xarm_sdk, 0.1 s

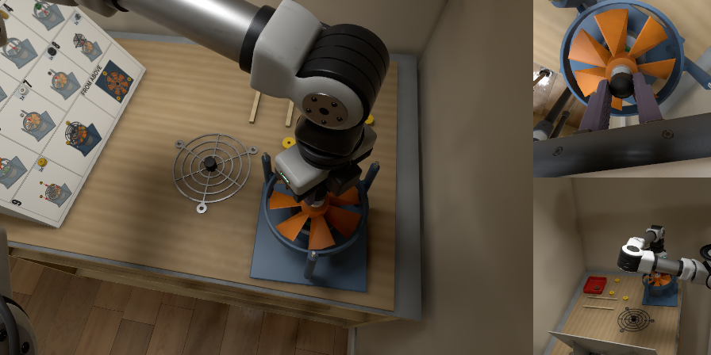R 467 -297 172, 0 0 -100, 57 -82 0, 26. Base. Camera 274 -255 605, 44 7 -90, 2 -100 -6
arm.set_servo_cartesian([467.1, -296.9, 171.9, -179.9, -0.2, 35.0])
arm.set_gripper_position(201)
base.move(0.0, 0.0, 0.0)

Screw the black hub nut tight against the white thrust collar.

arm.set_servo_cartesian([467.0, -296.9, 166.3, -179.9, -0.2, 35.0])
arm.set_gripper_position(3)
base.move(0.1, 0.0, 0.0)
